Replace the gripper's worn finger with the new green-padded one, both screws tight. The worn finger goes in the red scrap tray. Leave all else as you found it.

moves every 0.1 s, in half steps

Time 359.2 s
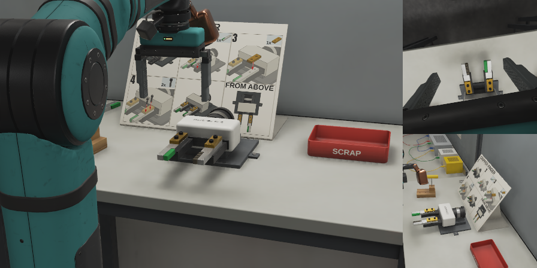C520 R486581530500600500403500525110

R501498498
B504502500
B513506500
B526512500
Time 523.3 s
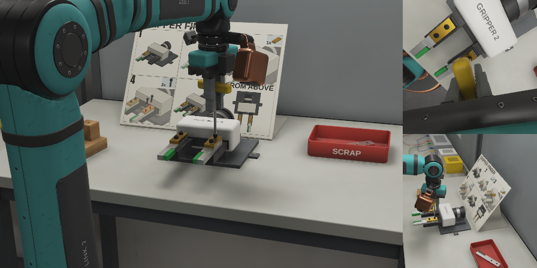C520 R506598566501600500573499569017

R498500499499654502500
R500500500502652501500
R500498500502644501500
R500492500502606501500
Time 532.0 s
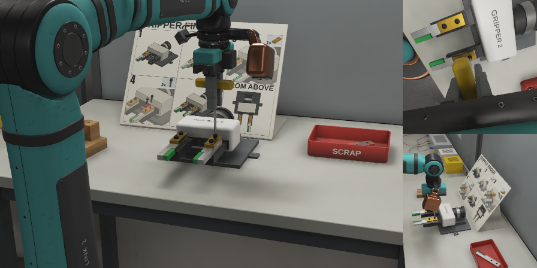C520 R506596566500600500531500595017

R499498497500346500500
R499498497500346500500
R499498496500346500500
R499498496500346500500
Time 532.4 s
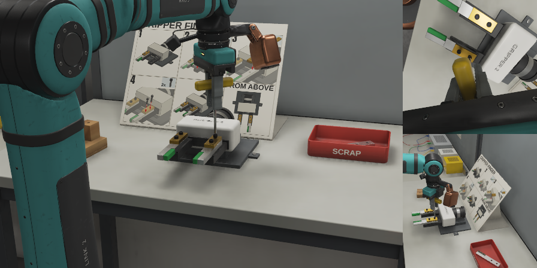C520 R506597566501600499451501587017

R499498496500346500500
R501498498499346502500
R501498498499346502500
R501496498499348502500
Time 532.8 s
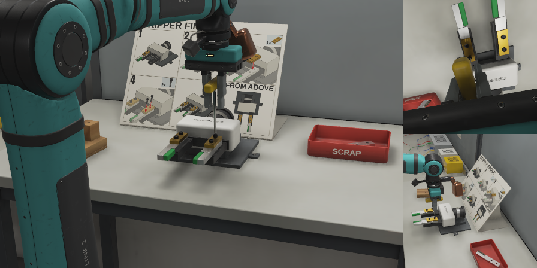C520 R506597565501600499403501524017

R501496498501348503500
R501496498502346501500
R501498498500346500500
R501498498500346500500
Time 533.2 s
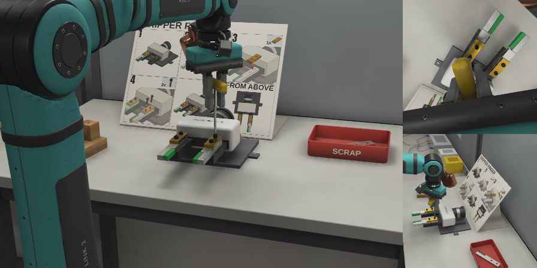C520 R506596565501600500417501445017

R500498500499346502500
R500498500499346502500
R500498500499346502500
R500498500500346500500
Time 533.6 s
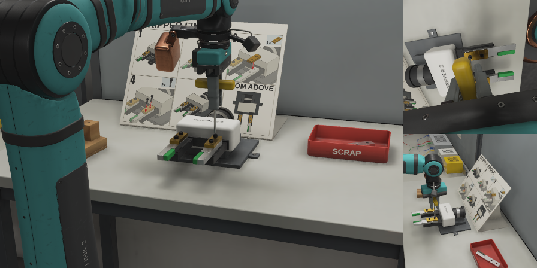C520 R506597566500600500484500401017

R500498500498354499500
R498504499498392499500
R498510499
R499512497500474500500
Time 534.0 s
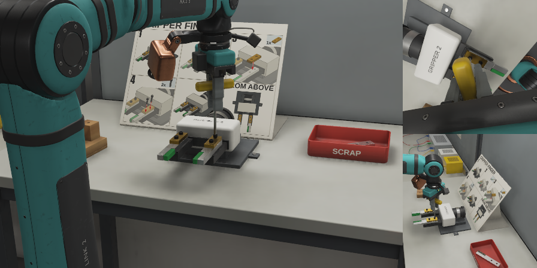C520 R506598566500600500539499408017

hold
hold
hold
hold
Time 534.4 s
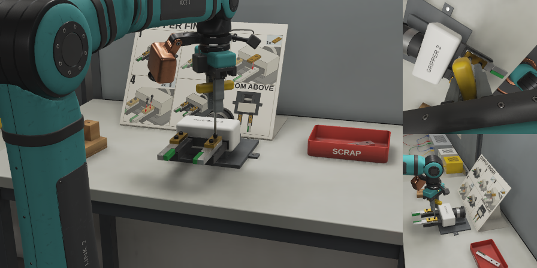C520 R506598566500600500541500409017

R499500497500546500500
R499500497500592500500
R499500497500632500500
R499500497500648500500
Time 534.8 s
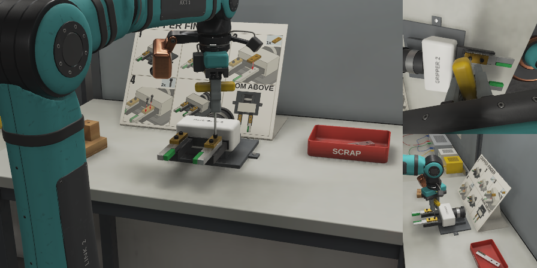C520 R506598566500600499497500400017

R499500497500652500500
R499500497502654501500
R497500497503654499500
R497500497503656499500
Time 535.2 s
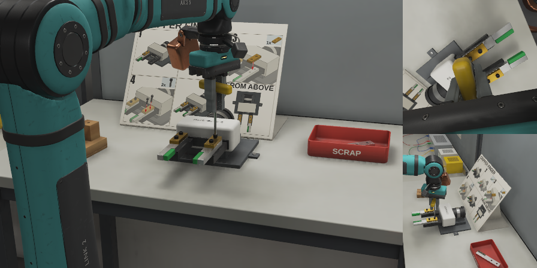C520 R506598565500600499425500434017

R497500497501656498500
R496500499501656498500
R496500499500654500500
R496500499501654498500
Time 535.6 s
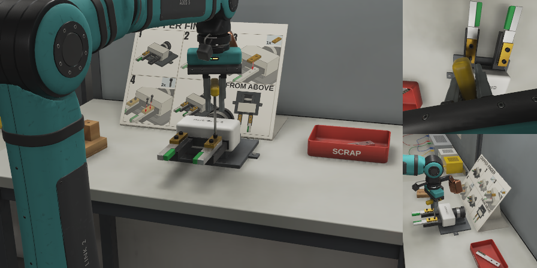C520 R506598565500600499401500511017

R498500499503654499500
R498500499503654499500
R498500499500654500500
R498500499500654500500
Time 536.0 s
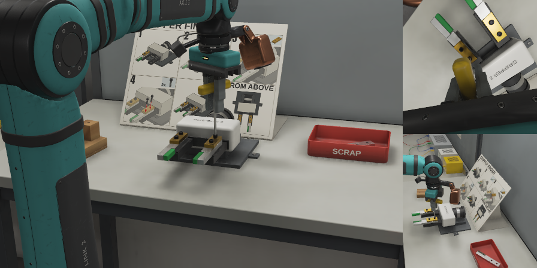C520 R506598565500600500440500580017

R498500499500654500500
R498500499501654498500
R498500499501654498500
R498500499500654500500
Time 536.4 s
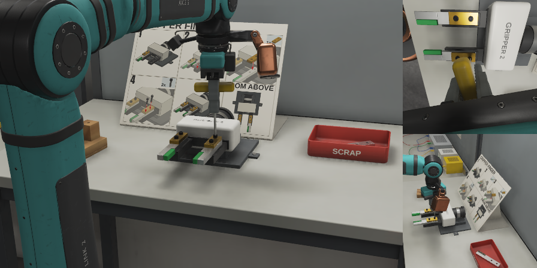C520 R506598566501600500518500598017

R500500500500654500500
R500500500499654502500
R500500500499656502500
R500500500500654500500
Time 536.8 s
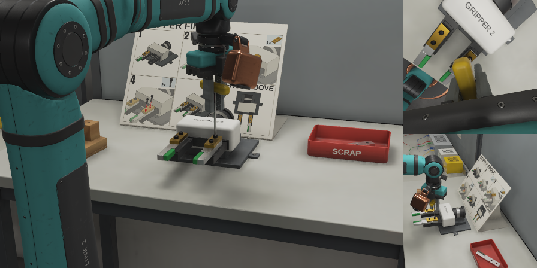C520 R506598566501600500579500562017

R500500500500654500500
R501498498500646500500
R501492498502608501500
R499486497502564501500
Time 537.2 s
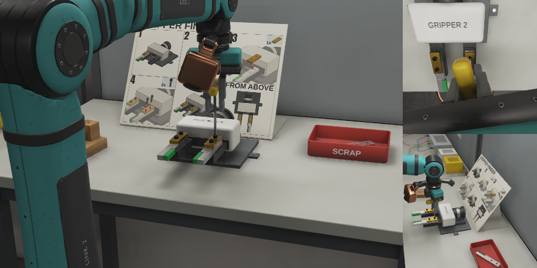C520 R506598566501600499599499484017

hold
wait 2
R500496500
hold
hold
